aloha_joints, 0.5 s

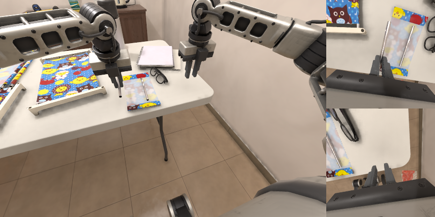R joints 91 50 -81 88 -92 96 -142, 506 -278 94, 7 1 -100, 0 -100 -1, 21. L joints 98 8 -94 71 -94 84 -119, 545 -2 86, 24 0 -97, -3 -100 0, 8. Torso joints 231. Camera 116 -27 365, 66 -23 -72, -33 -94 0
[1.709, 0.144, -1.633, 1.238, -1.639, 1.462, -2.073, 0.07, 1.595, 0.874, -1.419, 1.535, -1.600, 1.683, -2.480, 0.19, 0.231]

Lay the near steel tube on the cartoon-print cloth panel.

[1.620, -0.106, -1.660, 0.853, -1.670, 1.382, -2.206, 0.06, 1.590, 0.909, -1.418, 1.551, -1.600, 1.682, -2.498, 0.19, 0.231]
